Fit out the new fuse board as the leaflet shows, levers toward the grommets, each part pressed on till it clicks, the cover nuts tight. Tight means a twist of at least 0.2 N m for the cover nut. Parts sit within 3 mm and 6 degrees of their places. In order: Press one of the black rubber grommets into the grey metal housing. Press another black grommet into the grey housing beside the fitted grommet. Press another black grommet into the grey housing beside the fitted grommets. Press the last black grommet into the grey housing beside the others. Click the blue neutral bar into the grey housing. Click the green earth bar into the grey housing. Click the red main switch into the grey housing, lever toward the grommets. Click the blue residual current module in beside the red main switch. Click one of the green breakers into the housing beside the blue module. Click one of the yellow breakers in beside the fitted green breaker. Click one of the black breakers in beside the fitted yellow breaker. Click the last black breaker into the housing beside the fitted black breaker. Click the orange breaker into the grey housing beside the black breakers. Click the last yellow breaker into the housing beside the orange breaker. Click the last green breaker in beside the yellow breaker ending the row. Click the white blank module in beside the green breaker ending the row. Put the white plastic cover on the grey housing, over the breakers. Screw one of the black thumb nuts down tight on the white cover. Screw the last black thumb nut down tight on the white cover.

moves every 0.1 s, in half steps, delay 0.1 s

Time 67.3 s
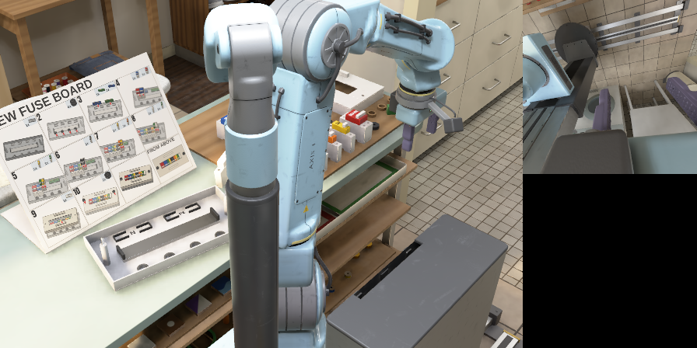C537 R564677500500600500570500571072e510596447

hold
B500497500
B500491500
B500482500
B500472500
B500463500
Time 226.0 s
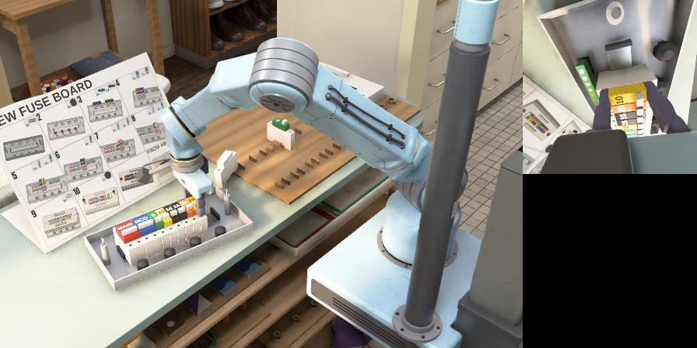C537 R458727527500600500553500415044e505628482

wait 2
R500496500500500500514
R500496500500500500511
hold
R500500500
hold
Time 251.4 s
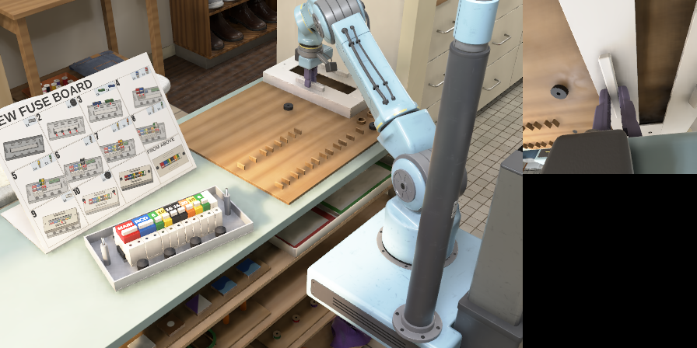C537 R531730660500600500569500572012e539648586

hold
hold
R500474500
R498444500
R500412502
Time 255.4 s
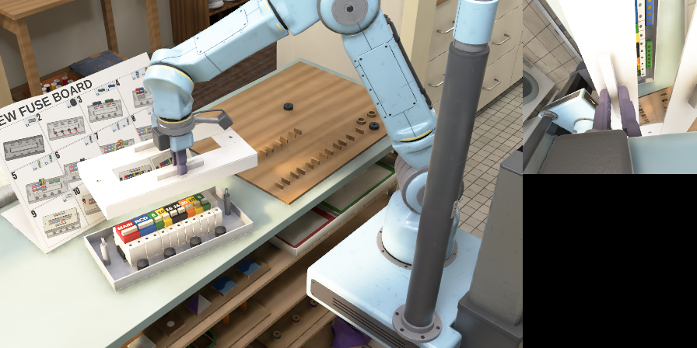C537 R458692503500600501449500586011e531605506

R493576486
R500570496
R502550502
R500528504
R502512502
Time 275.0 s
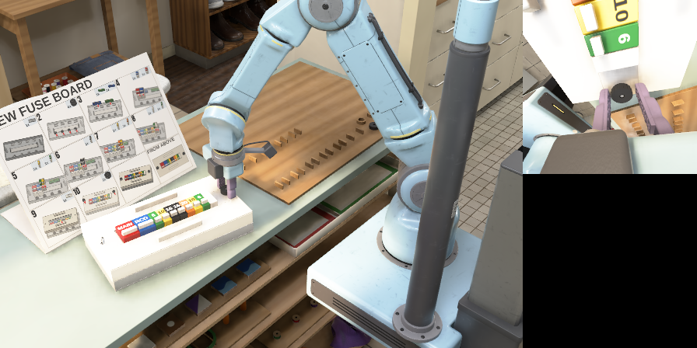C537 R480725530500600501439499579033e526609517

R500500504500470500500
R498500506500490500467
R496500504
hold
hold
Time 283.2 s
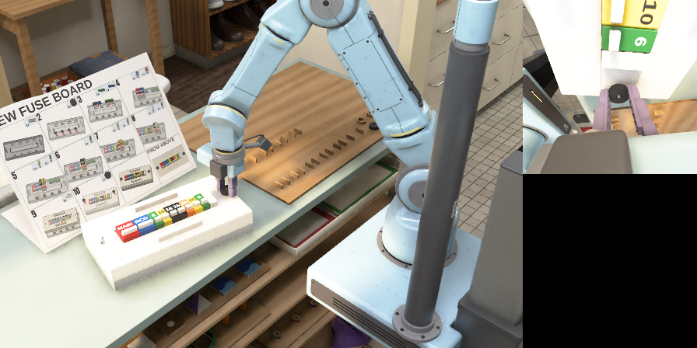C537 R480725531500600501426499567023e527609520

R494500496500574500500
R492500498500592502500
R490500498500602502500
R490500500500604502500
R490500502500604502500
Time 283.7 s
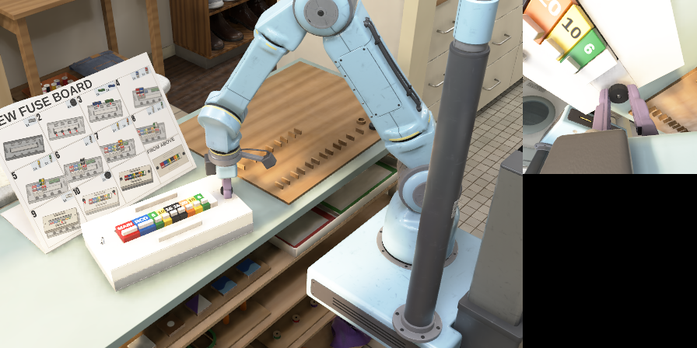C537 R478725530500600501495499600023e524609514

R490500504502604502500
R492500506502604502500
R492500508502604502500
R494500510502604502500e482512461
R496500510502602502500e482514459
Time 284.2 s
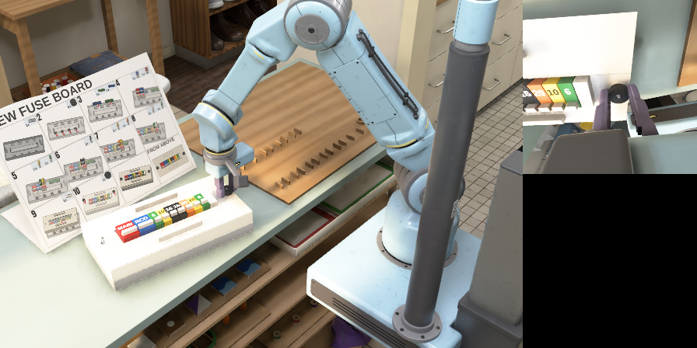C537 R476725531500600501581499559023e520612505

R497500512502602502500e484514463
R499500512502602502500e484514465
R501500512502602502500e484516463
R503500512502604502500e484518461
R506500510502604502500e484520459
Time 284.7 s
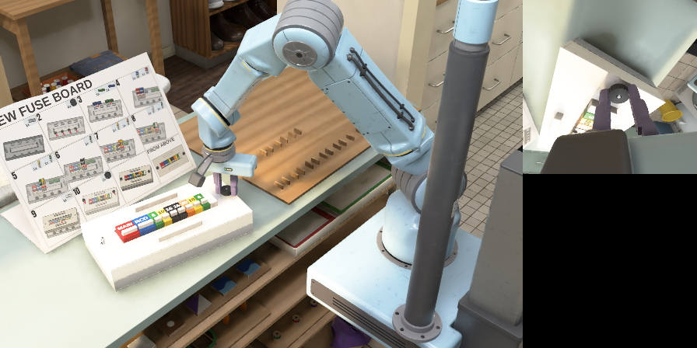C537 R475725533501600501594500465023e515615495

R506500510502602502500e484520459
R508500508502602502500e484522457
R510500506502602502500e484526453
R510500504502602502500
R510500502504602502500
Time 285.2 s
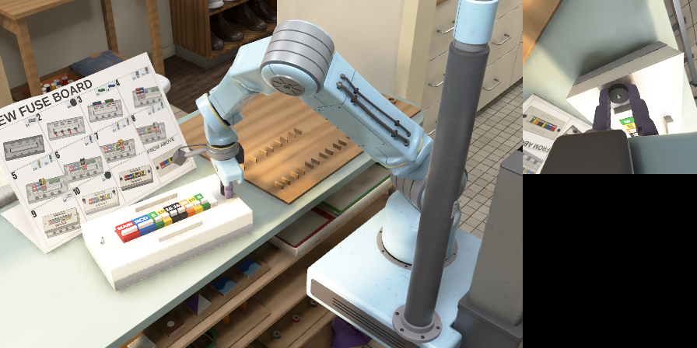C537 R477725535501600500524500403023e511622484

R510500500504602502500
R510500498504598502500
R508500498502580502500
R504500498502558502500
R502500500502532500500
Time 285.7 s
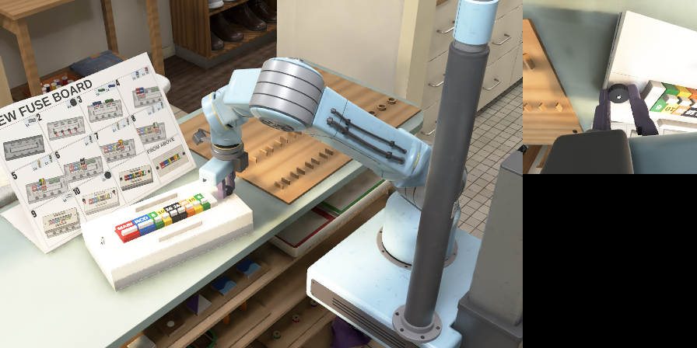C537 R480725535500600500442500419023e506631472

hold
hold
R500500502502500500515
R500500502502500500510
hold
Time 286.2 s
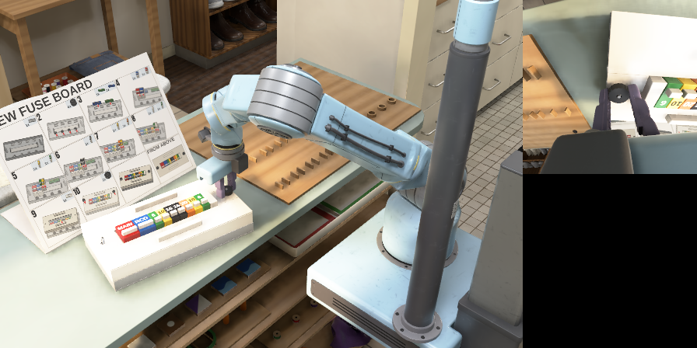C537 R480725535500600501434501425028e505633470

hold
hold
R502500502
R504500506500496500500
R502500506500478500500
R498500506500454500500
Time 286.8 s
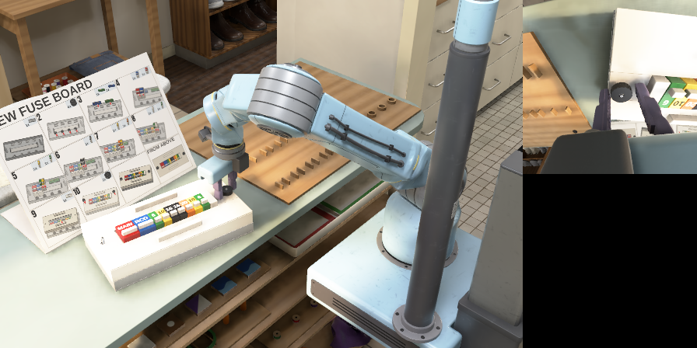C537 R480725536500600501437501423033e505633470

R492500506500428500500
R488500503500408498500
R486498501500398498500
R486498499500396498500
R486500497500394498500
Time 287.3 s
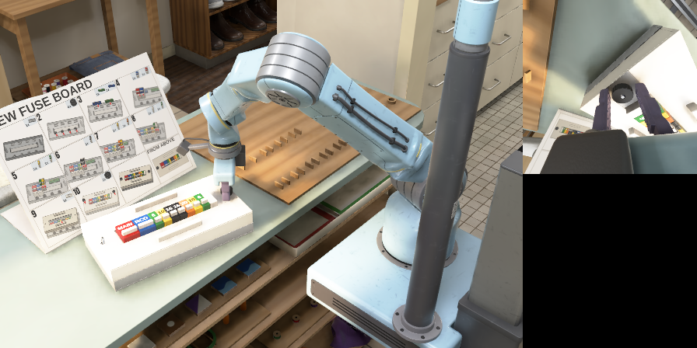C537 R478725536500600501509501400033e509625480

R486500493500396498500
R488500491498398498500
R490500490498396498500
R493500488500396500500
R495500486500396500500
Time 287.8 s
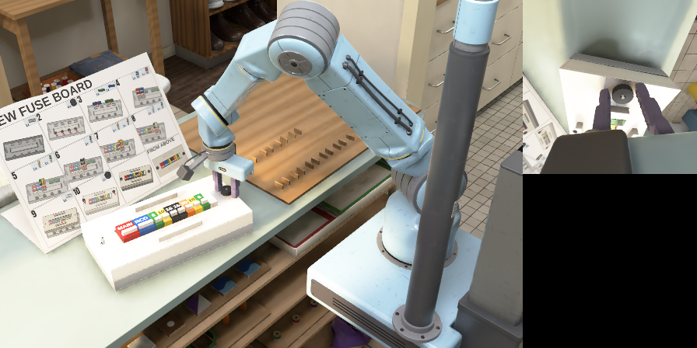C537 R474725535500600501588500453033e513618492

R499500486500396498500
R501500486500396498500
R505500486500398498500e515486525
R507500488500400498500
R509500488500396498500
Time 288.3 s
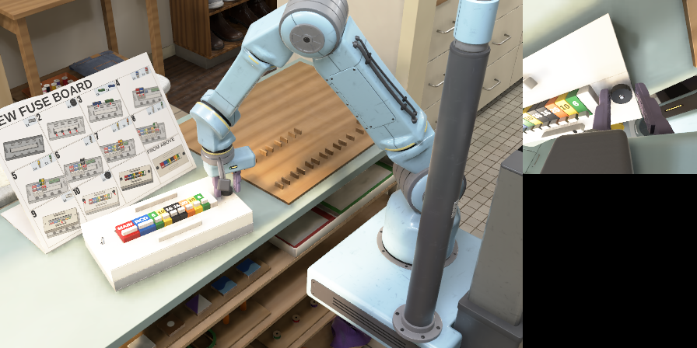C537 R475726531500600501588499547033e518613501

R510500490500396500500
R512500493500398500500
R512500495500398498500
R514500497500398498500
R514500501500398500500
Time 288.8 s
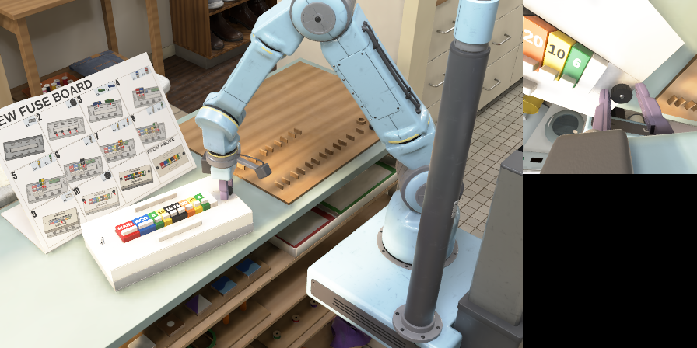C537 R477726529500600501510499600033e523610510

R514498505500398500500
R514500505500402498500e513496529
R510500504498418498500e509498522
R506500506498442500500
R500500506500468500500
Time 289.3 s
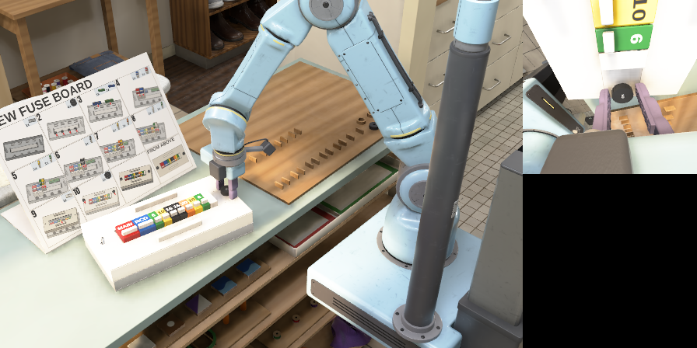C537 R481725530500600501430500572033e526609519

R498500506500490500467
R496500502
hold
R500500500
hold
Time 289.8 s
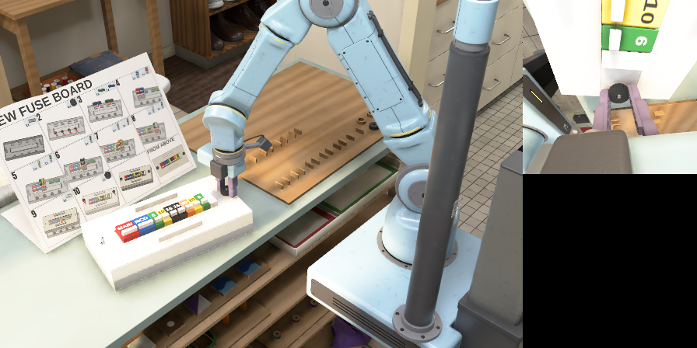C537 R480725531500600501424499565023e527609520

hold
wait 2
R498500498500522500500
R496500496500546500500
R494500496500572500500
R490500496500592500500
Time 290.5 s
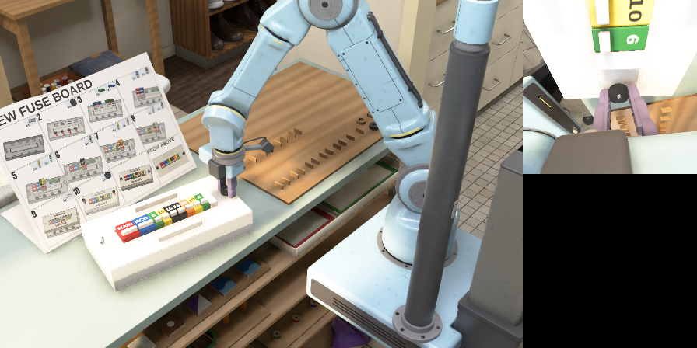C537 R480725530500600501436499577023e526609519

R490500498502602500500
R490500500502602502500
R490500502502602502500
R490500504502602502500
R490500506502602502500
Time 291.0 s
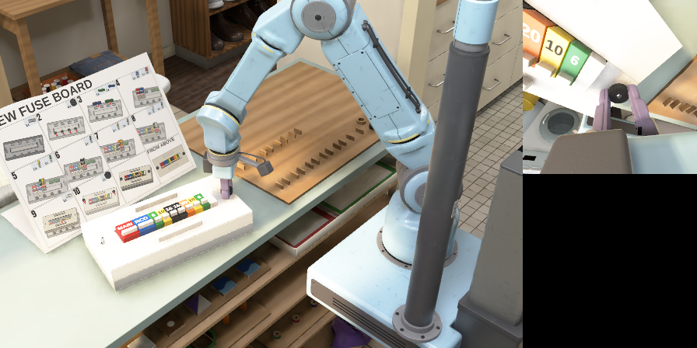C537 R478725530500600501514499599023e523610511

R492500508502602502500
R494500510502602502500
R495500512502602502500e482512461
R497500512502602502500e482514459
R499500512502600502500e484516463
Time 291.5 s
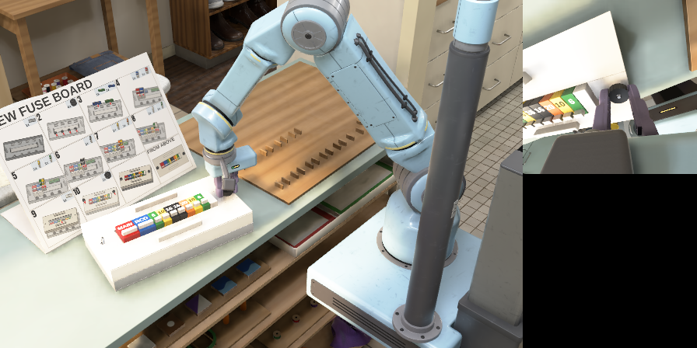C537 R475725531500600501594500535023e518613501

R501500512502600502500e484516463
R503500512502602502500e484518463
R505500512502602502500e484518463
R508500510502602502500e484520459
R510500508502600502500e484522457
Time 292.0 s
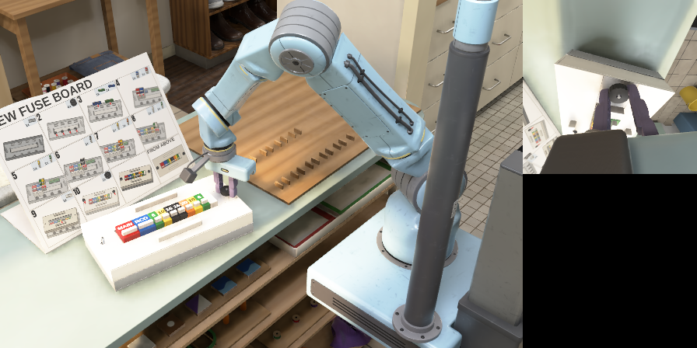C537 R475726534501600501582500442023e514617491

R510500508502604502500
R512500507502602502500
R512500503502602502500
R512500501504602502500
R512500499504600502500
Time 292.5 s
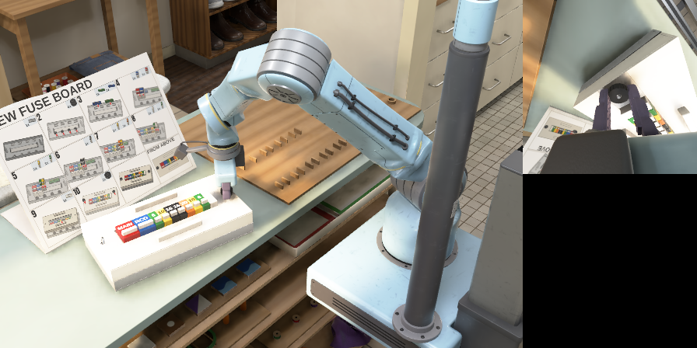C537 R478726535501600500499500400023e509625480

R508500498502580502500
R506500498502558500500
R504500498502532500500
R502500500
R502500500500504500500
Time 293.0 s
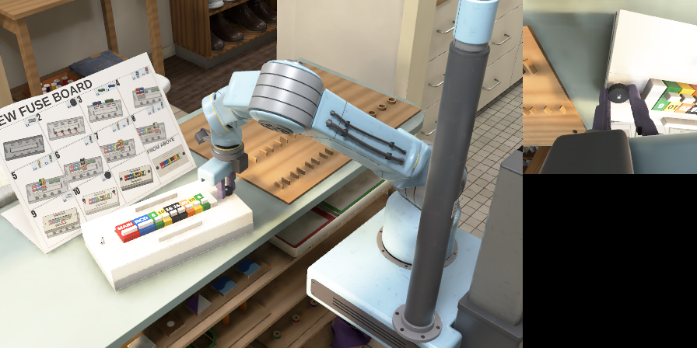C537 R480726535500600501440501420023e506632471

hold
hold
R500500500500502500515
R500500500500502500511
hold
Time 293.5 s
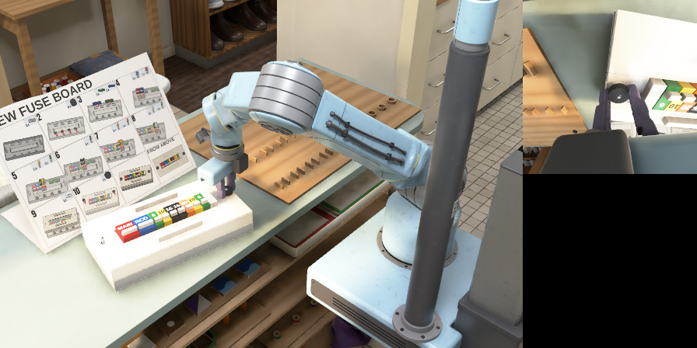C537 R480726535500600501439501421026e506632471

hold
R502500500
R504500502
R504486504
R502464504500498500500
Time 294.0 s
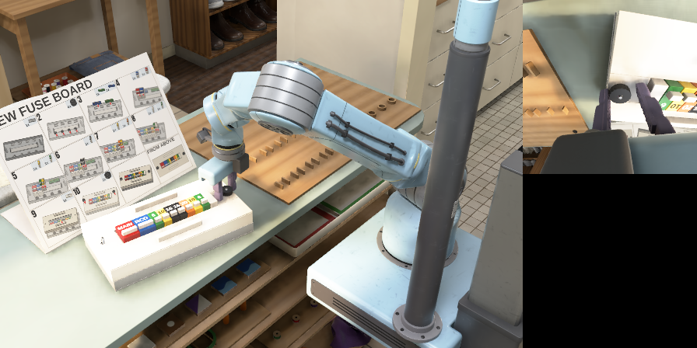C537 R480725535500600501438501421034e506632471

R517458519500486500500
R548474544500466500500
R569492565500452498506
R579496574500444498500
R579498574500442498500
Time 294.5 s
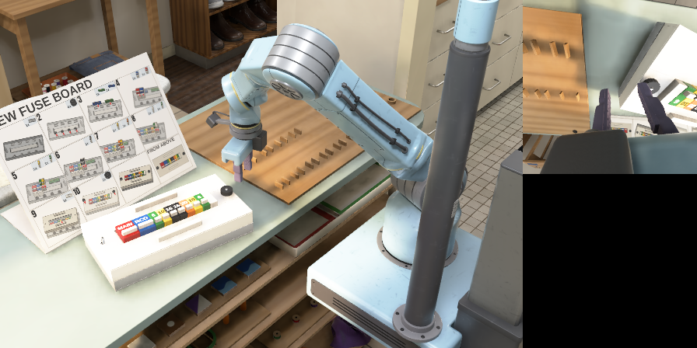C537 R491719546500600501462501407040e511622481

R581498574500442500500
R579500574500444498500
R583500576500442498500
R581500574500442498500
R583500574500442498500
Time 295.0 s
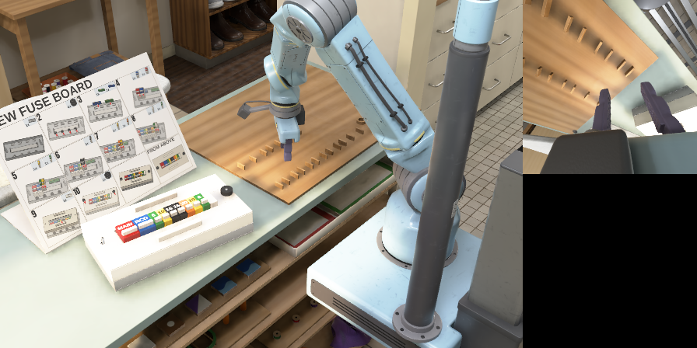C537 R513719566500600501517501401040e521611507

R581500574500442498500
R579500574498442500500
R581500574498442500500
R583500576500442498500
R581500574500442498500
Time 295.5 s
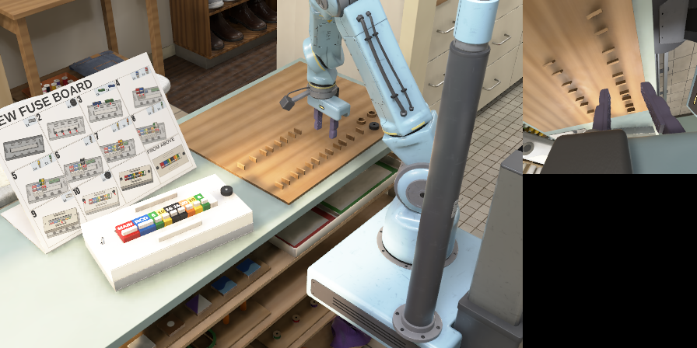C537 R535719586500600500566500425040e533608530

R579500572500444500500
R581504574500444500500
R581508574500442500500e539518568
R577516570500444500500
R571526563500448500500
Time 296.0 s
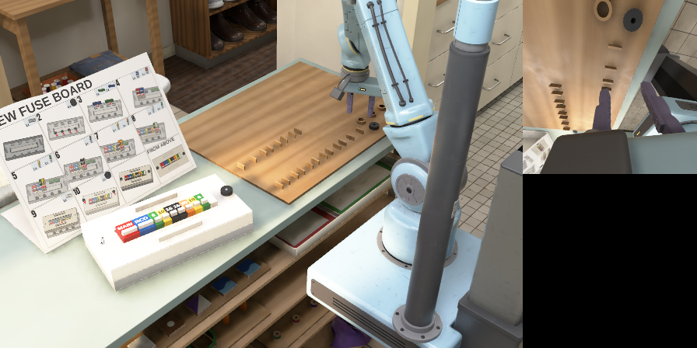C537 R556720606500600500596500470040e545610549

R556534549500460500500
R535544532500476500500
R515536515502488500500
R506518504
hold
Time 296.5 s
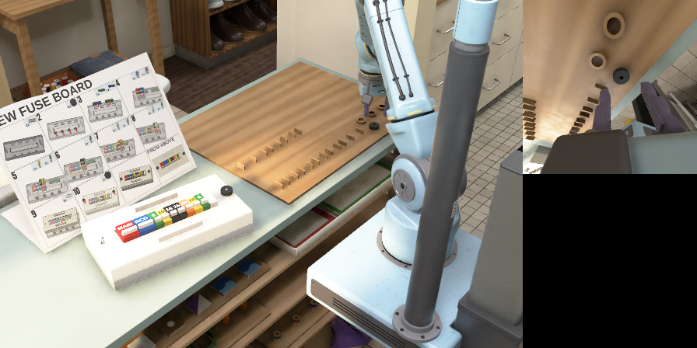C537 R567729616500600500600500497040e552617564

hold
hold
hold
R500522502
R502542502498502500500
R506544500
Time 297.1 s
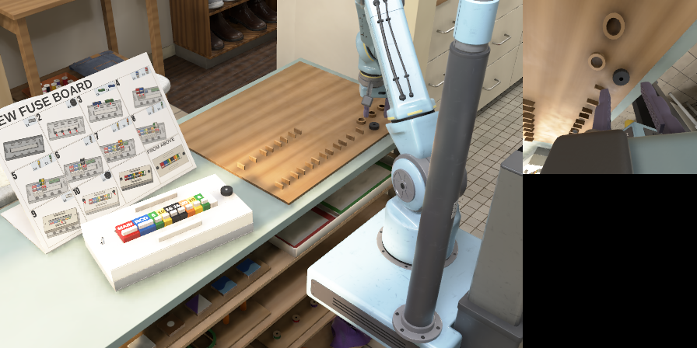C537 R567730616500600500600500496040e552618566

R506534498
R504520500
hold
hold
R500500498500500500460
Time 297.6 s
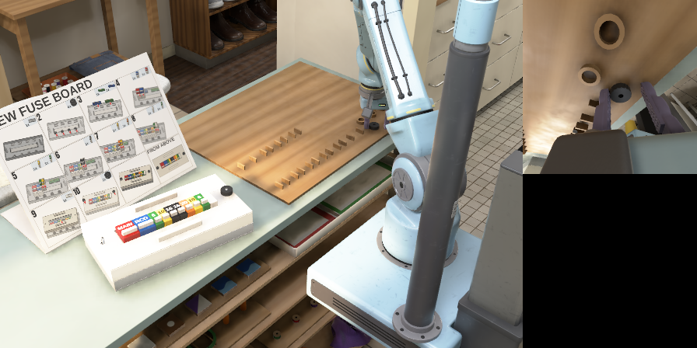C537 R568738616500600499600500495040e553622571

R500500500
hold
hold
hold
hold
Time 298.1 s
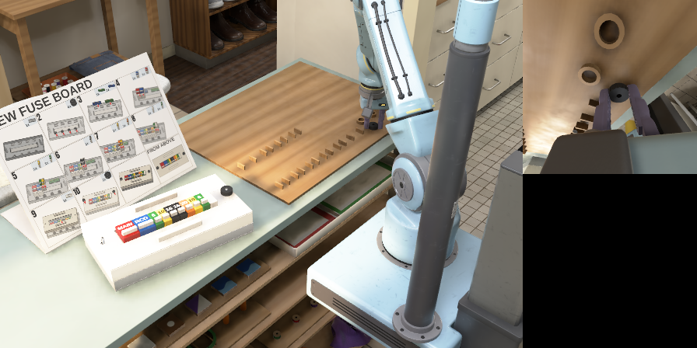C537 R568738616500600499600500495024e553622571

hold
hold
R500472500
R498442498500498500500
R492416494502494500500
R481410487500486500500
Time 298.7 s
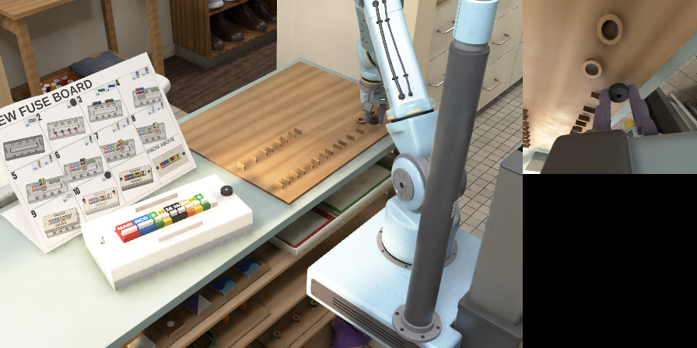C537 R567732616500600499600500496023e553619567

R457428468500466500500
R436456449500448500500
R425478440500442498500
R423488438500440500500
R423496440498440500500
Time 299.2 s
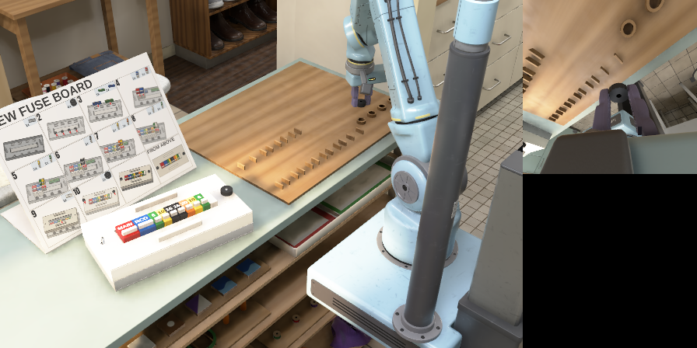C537 R555716606500600500595500531023e553608549

R425498440498440500500
R423500438500440500500
R425500438500440502500
R425500440500440502500
R423500440500440500500
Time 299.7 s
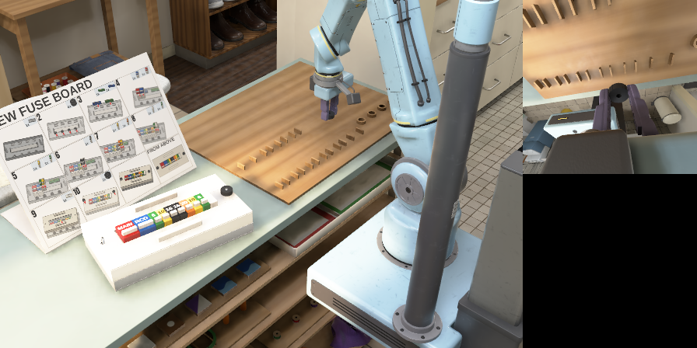C537 R534715589500600500563500577023e551604539

R423500440500440500500
R423500438500440500500
R427500438500442500500
R425500438500440500500
R423500440498440502500e473502481
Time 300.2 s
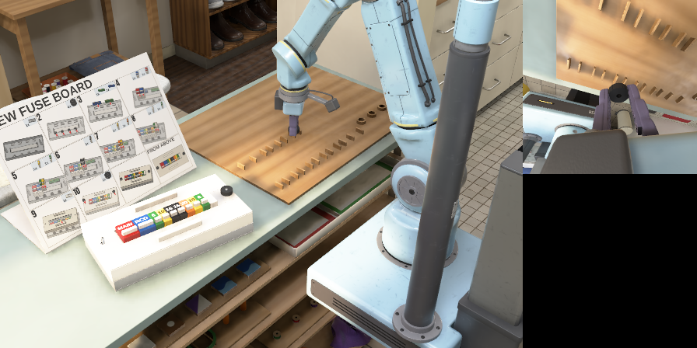C537 R514715573501600501512499599023e547603532

R425500440498442502500e471504483
R423500438500440500500e473506487
R425500440500440500500
R425500440500440500500
R427500440500442500500
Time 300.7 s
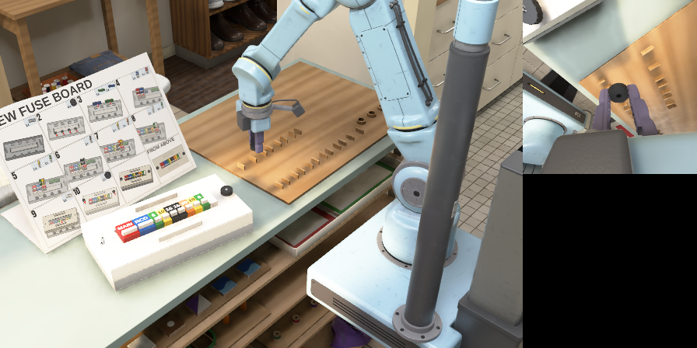C537 R493715556501600500455500589023e540604528

R427500438500442502500
R425500438500442502500
R425500440500440500500
R427500440500442500500
R425500438498440500500
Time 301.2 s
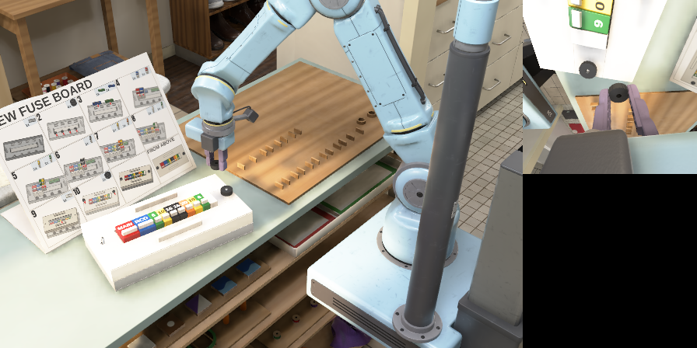C537 R473715540500600501414500552023e530608527

R425500440498440500500
R425500442500442502500
R427500440500442502500
R427500438500440500500
R425500440500440500500
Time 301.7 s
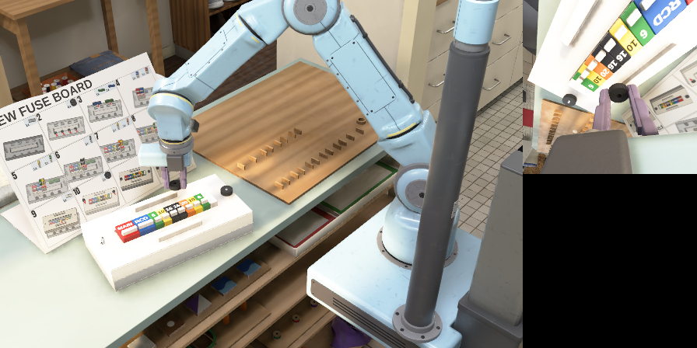C537 R453715523500600501400500497023e518616526

R425500440500440500500e447540481
R425500440500440500500
R427502440500442500500
R427502440500442502500
R433502445498446502500
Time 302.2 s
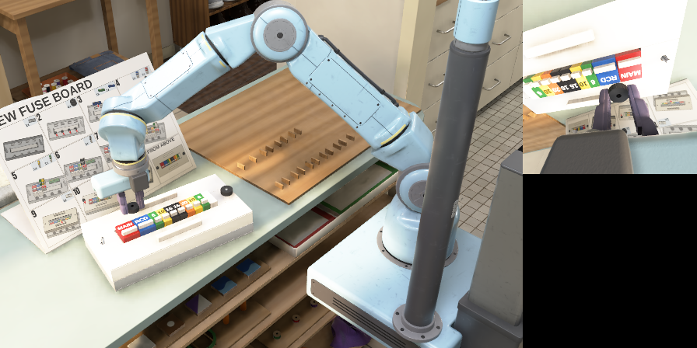C537 R432715507501600501417501444023e503628521

R442502453500454500500
R465508474500472500500
R485512487500486500500
R494510498
R498504498
